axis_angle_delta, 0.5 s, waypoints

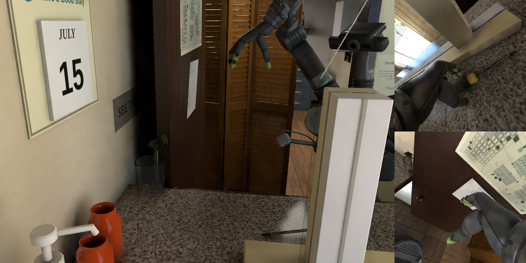R 366 42 1388, 0 0 -100, 100 0 0, 96, tips 15 -12 123, 21 106 124, 4 106 125, -13 107 122, -28 104 102. L 180 494 1104, -5 -1 -100, 23 -97 0, 60, tips 15 -10 124, 23 -85 125, 6 -85 125, -10 -40 66, -21 -39 60. Camera 387 1175 1522, 13 -94 -31, -99 -13 0

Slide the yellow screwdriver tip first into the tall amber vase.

right position: 0.0 0.0 0.0; rotation: 0.98 0.09 -0.19 0.1
left position: 0.0 0.0 -0.4; rotation: 0.56 -0.82 -0.07 0.1; gripper: 6.0; thumb: 0.0 0.0 0.0; index: 0.0 0.0 0.0; middle: 0.0 0.0 0.0; ring: 0.0 0.0 0.0; little: 0.0 0.0 0.0
